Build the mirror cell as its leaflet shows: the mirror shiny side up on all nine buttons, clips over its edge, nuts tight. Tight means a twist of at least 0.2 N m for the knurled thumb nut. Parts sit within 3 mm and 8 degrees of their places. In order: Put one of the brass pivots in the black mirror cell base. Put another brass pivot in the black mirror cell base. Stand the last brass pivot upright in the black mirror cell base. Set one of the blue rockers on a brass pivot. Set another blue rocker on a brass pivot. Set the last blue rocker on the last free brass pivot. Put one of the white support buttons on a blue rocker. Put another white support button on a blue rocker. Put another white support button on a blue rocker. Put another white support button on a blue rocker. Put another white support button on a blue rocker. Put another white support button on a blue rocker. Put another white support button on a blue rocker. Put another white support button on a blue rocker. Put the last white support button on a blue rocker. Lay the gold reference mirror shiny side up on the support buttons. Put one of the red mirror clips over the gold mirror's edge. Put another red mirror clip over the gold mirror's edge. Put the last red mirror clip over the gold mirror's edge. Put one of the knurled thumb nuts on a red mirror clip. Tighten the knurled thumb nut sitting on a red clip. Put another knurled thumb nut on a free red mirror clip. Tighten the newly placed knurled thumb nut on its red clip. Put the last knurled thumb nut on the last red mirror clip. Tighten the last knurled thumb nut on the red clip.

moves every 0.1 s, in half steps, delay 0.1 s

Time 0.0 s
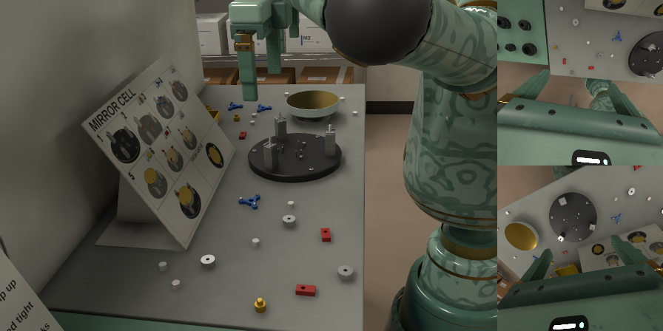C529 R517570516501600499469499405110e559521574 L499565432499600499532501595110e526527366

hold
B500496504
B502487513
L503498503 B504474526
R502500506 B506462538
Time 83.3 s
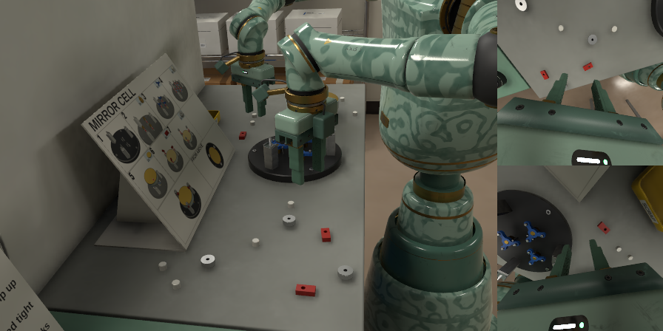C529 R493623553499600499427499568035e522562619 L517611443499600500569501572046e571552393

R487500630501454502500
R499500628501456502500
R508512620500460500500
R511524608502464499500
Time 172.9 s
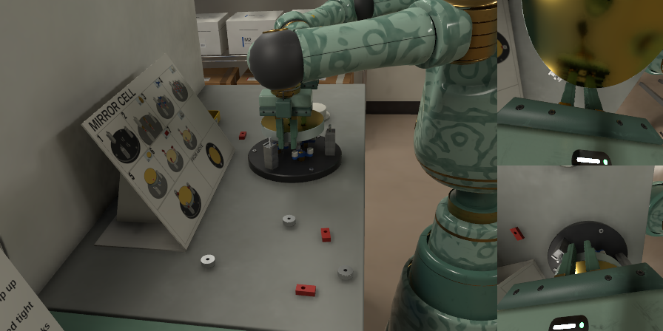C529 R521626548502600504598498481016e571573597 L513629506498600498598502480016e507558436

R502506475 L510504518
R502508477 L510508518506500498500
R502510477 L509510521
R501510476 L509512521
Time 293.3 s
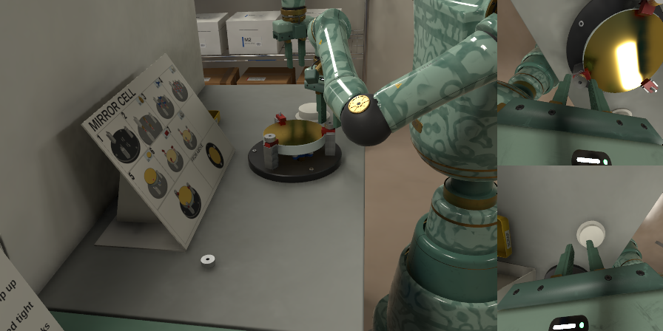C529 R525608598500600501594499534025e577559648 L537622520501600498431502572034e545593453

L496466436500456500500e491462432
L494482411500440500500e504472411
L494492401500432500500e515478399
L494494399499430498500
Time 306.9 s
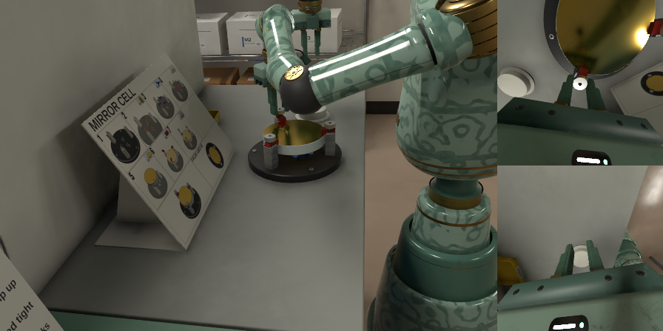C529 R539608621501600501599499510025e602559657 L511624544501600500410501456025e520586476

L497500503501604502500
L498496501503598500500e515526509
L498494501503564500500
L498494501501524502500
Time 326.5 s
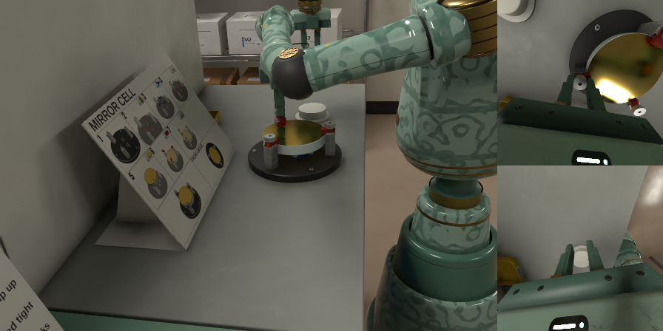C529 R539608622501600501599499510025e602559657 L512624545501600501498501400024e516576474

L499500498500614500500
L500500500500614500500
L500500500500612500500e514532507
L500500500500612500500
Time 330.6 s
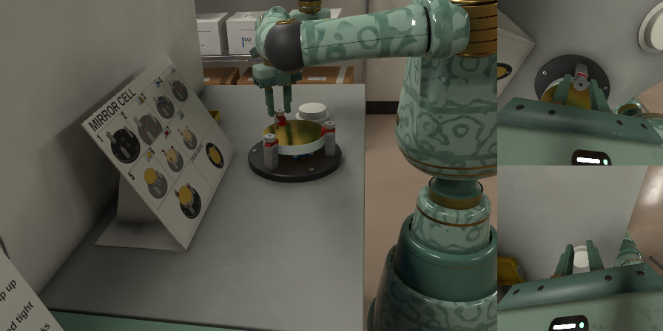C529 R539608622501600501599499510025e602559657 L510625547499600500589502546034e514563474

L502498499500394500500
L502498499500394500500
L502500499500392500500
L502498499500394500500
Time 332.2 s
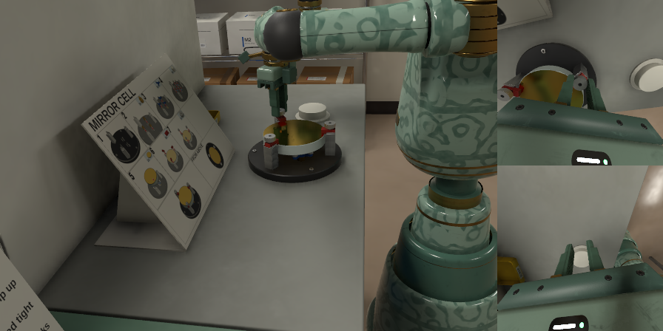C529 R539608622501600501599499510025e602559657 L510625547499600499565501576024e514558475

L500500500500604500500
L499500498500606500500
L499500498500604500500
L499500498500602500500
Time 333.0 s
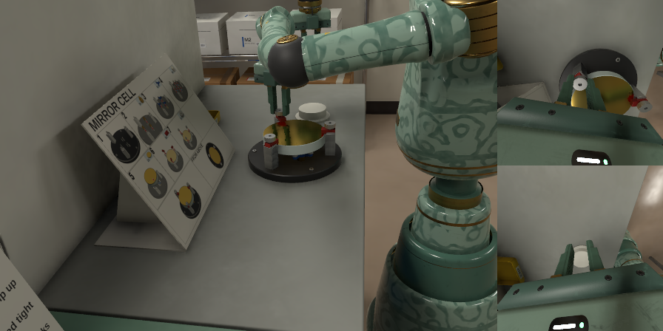C529 R539608622501600501599499510025e602559657 L512625547499600501580501440024e515570474

L499498498500604500500
L497498500500604500500
L497498500500604500500
L497498500501604502500e510530502
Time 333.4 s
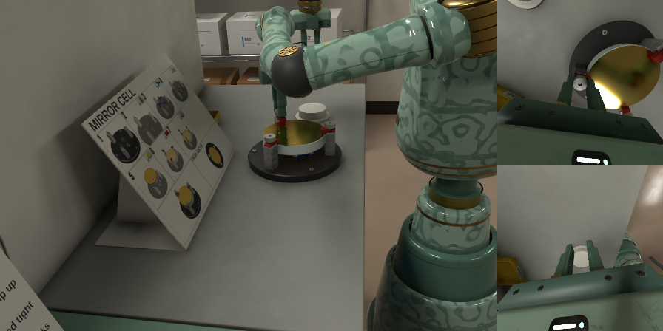C529 R539608622501600501599499510025e602559657 L512625546501600501518501402024e516575474

L497498500501604502500
L497498500501600502500
L498498501501586502500
L497498503501570502500
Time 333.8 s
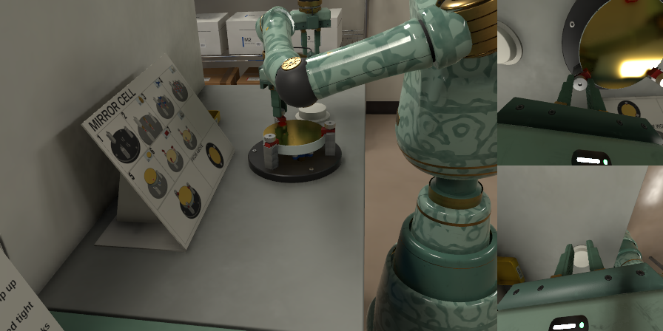C529 R539608622501600501599499510025e602559657 L512625545501600500447501415024e518581475

L497498503500560500500e508520504
L497498503500556500500
L498498501501544502500
L498498501501530502500
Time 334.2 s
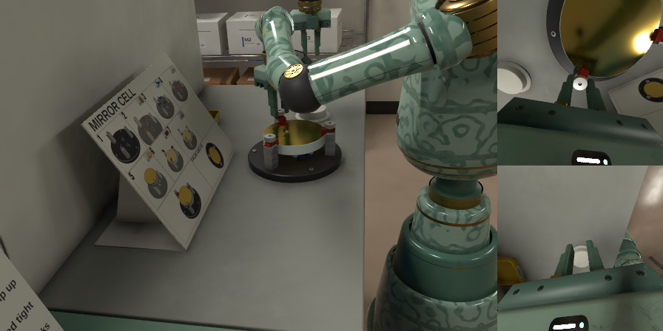C529 R539608622501600501599499510025e602559657 L511625545502600500417501444024e519584476

L500500500500498500500
hold
hold
L502500499500500500500
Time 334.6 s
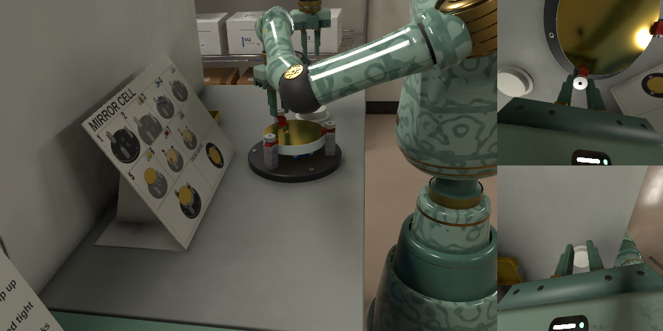C529 R539608622501600501599499510025e602559657 L511625545501600500416501446024e519585476

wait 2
L502500499500522500500
L502500499500550500500
L499500498500570500500
L500500500500576500500
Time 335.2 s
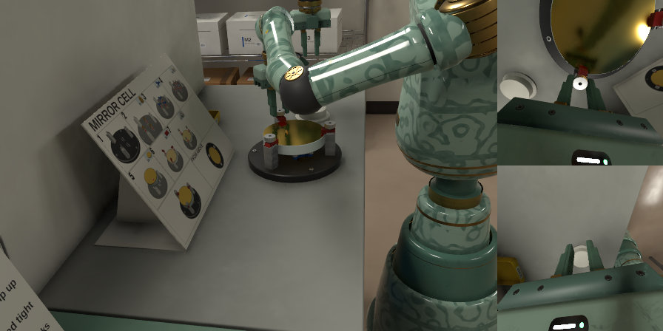C529 R539608622501600501599499510025e602559657 L511625545501600500408501460025e520586476

L499498498500570500500e511522507
L499498498500562500500
L499498498500550500500
L499498498500534500500
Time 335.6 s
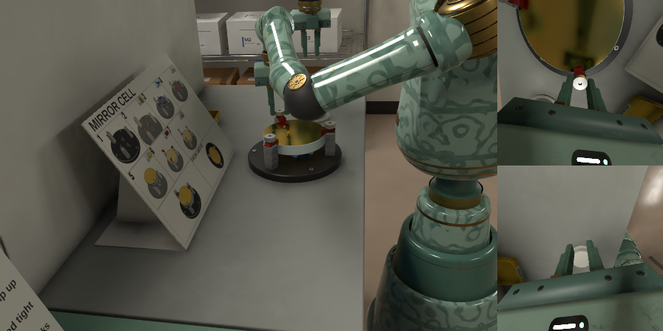C529 R539608622501600501599499510025e602559657 L510625545501600499400502509025e522590477

L499500498500516500500
L500500500500506500500
hold
hold
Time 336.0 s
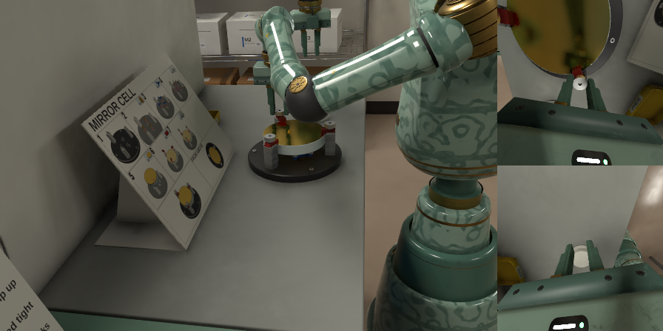C529 R539608622501600501599499510025e602559657 L510625545502600499403502525025e522591477

L500500500500500500514
L500500500500500500509
hold
hold
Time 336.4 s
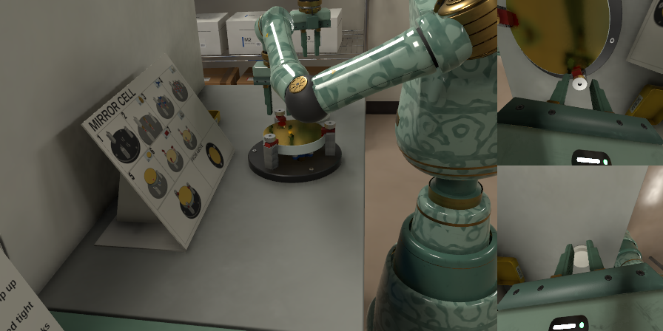C529 R539608622501600501599499510025e602559657 L510625545502600499403502525039e522591478

L502494499
L500484500
L498472491501496502500
L499460464500484500500
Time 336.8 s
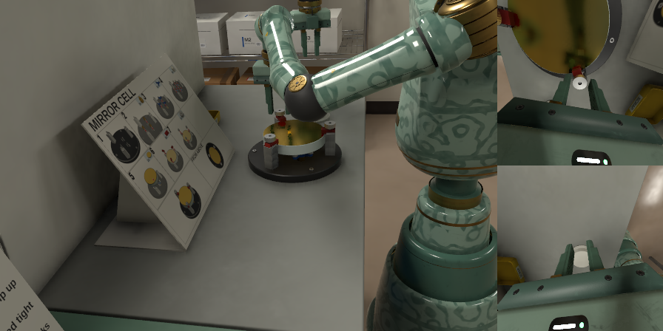C529 R539608622501600501599499510025e602559657 L510624545502600499403502525034e522590477

L497458433500470500500
L491468401500456500500
L488482378500446500500
L490490368499442498500e504480370
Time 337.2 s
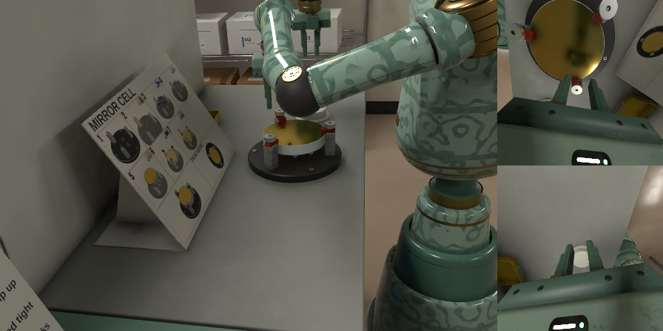C529 R539608622501600501599499510025e602559657 L509616532501600500400501505034e517582464

L495492365499440498500e518482368
L496494366499442498500
L495494365499442498500
L494492367499440498500
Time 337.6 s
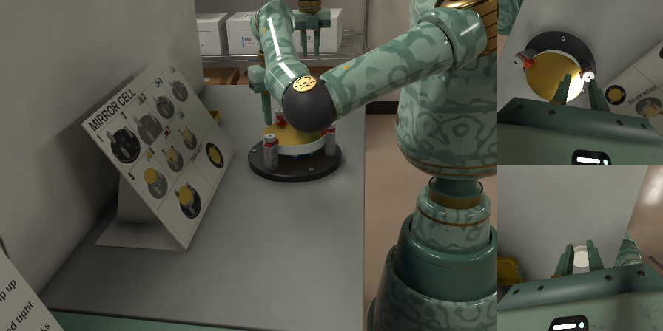C529 R539608622501600501599499510025e602559657 L508614505500600500406501465034e520578437

L493492369499440498500
L490492368499440498500
L491494373499444498500
L493494384499450498500
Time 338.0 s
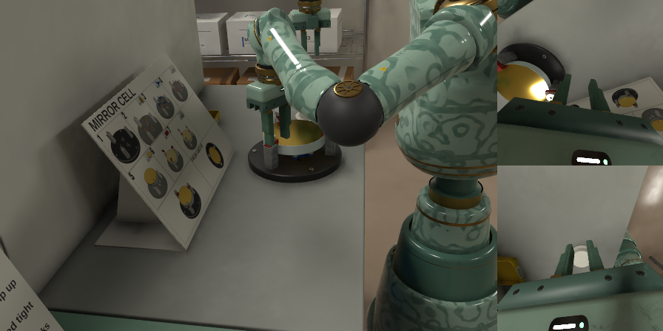C529 R539608622501600501599499510025e602559657 L506613478501600501429501429034e532572413

L496494407499458498500
L499494436497470500500
L499496462498482501500
L499498483
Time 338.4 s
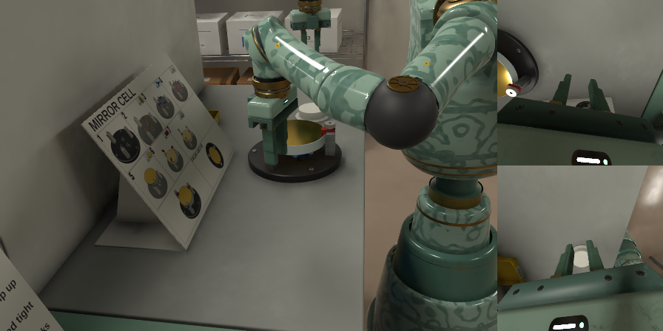C529 R539608621501600501599499510025e602559657 L506612459501600501454501411034e544567400

L501498494
hold
hold
hold
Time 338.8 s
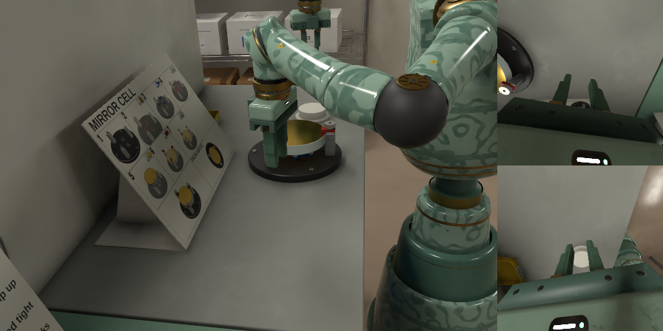C529 R539608622501600501599499510025e602559657 L506611457500600501457501410034e546567399

hold
hold
hold
hold
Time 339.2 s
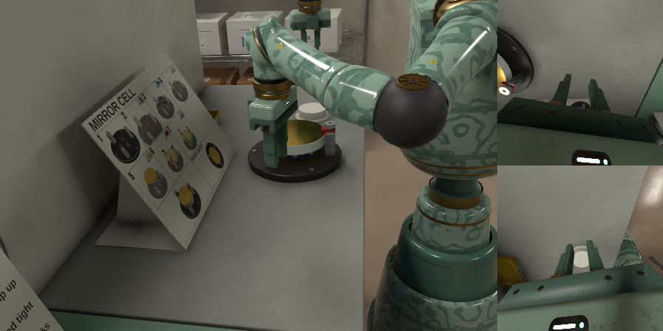C529 R539608622501600501599499510025e602559657 L506611457500600501457501410034e546567399

hold
hold
hold
hold
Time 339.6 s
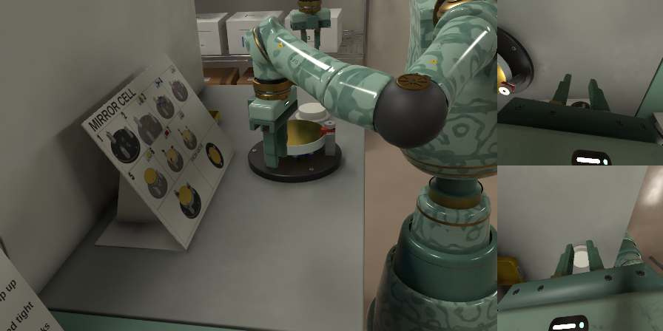C529 R539608622501600501599499510025e602559657 L506611457500600501457501410034e546567399

done
